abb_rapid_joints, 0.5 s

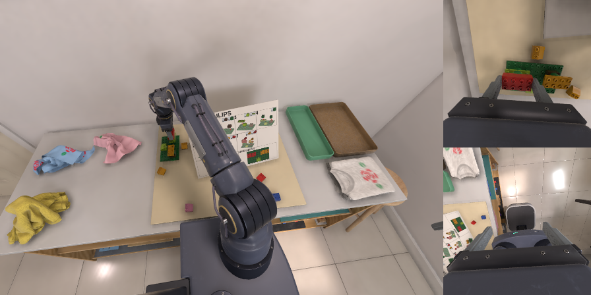R joints -32 28 22 76 -22 94 55, 375 33 485, 0 0 -100, 0 -100 0, 110. L joints 116 54 0 53 11 55 -122, -192 721 80, 0 0 -100, -2 -100 0, 62. Torso joints 588. Base. Head 82 55. Camera -20 74 831, 8 57 -82, 99 -14 0
T_ROB_R: MoveAbsJ [-31.9,28.3,22.2,76.3,-22.2,93.8,54.9], vmax, fine, tool0;
T_ROB_R: g_MoveTo 110.0;
T_ROB_L: MoveAbsJ [116.0,53.9,-0.3,53.1,10.7,55.2,-122.3], vmax, fine, tool0;
T_ROB_L: g_MoveTo 62.4;
Set_torso [588.5];
Set_base [0.0,0.0,0.0];
Set_head [82.0,55.1];

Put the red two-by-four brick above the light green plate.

T_ROB_R: MoveAbsJ [-31.8,28.1,22.1,76.5,-22.2,93.6,54.8], vmax, fine, tool0;
T_ROB_L: MoveAbsJ [116.4,53.9,-0.4,52.9,10.7,55.5,-122.5], vmax, fine, tool0;
T_ROB_L: g_MoveTo 52.8;
Set_base [0.1,-0.1,0.0];
